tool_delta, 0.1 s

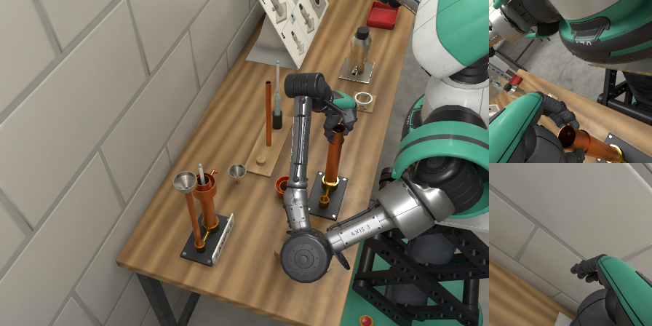R 13 638 1132, 0 100 0, -94 0 35, 96, tips 15 -12 123, 21 106 124, 4 106 125, -13 107 122, -28 104 102. L 181 799 762, 0 100 0, -77 0 -64, 25, tips 15 -26 124, 24 -66 125, 6 -66 125, -10 -43 56, -22 -42 51. Camera 1009, -4 76 65, 100 5 0

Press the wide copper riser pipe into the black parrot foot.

R500500500 L500499503500500500485t502484496i499508498m500508497r500500500l501501501
